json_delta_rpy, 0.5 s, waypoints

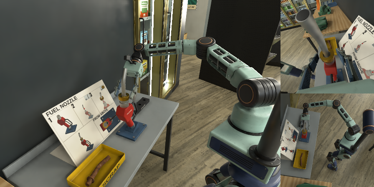R 531 264 281, -40 71 -58, 87 50 1, 73. Camera -152 719 720, 68 -56 -47, -64 -77 0

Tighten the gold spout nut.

{"arm": {"position": {"x": -0.6, "y": 0.3, "z": 0.4}, "rotation": {"roll": 0.0, "pitch": 0.0, "yaw": -5.0}, "grip": 0.29}}
